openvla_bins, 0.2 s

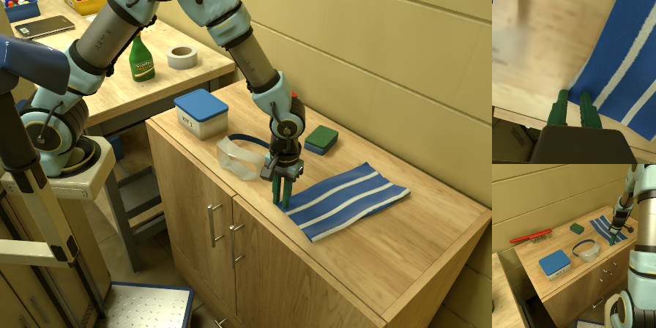R 85 91 961, 0 76 65, 81 38 -45, 15. Camera 688, -1 -76 -65

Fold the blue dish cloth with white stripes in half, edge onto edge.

128 122 124 128 128 128 48
